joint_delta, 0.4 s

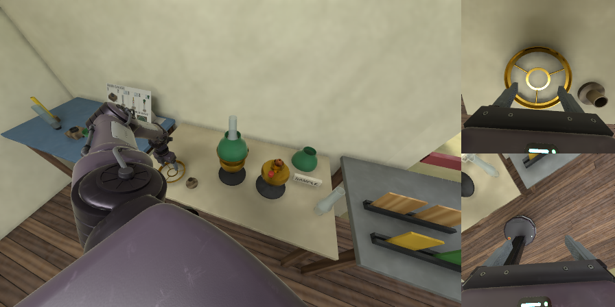R joints 3 130 20 122 -84 46 131, 353 -329 518, 0 0 -100, 0 -100 0, 110. L joints 63 78 -125 52 -33 28 -75, 259 704 65, 0 0 -100, 41 -91 0, 82. Torso joints 846. Base. Head 44 48. Camera 109 56 797, 48 46 -74, 69 -72 0

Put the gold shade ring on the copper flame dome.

R501499500501500500500500 L362408518391616551590500 B500500500
